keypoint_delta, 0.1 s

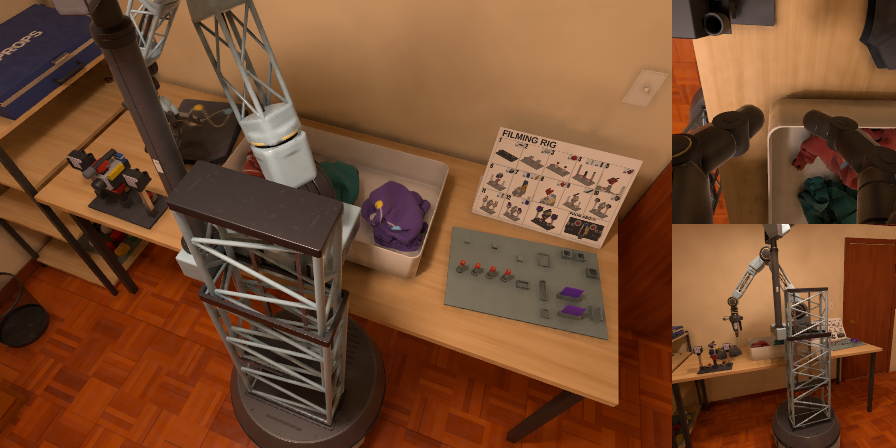R -505 915 997, 1 100 3, 38 -3 92, 33, tips 0 -30 175, 30 125 157, 0 27 177, -30 123 157. Base. Camera 1181, 0 79 61, 100 0 0

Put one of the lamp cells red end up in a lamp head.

R578497540503500505498501494t500501500i500499500m500499500r500501500 B500500500
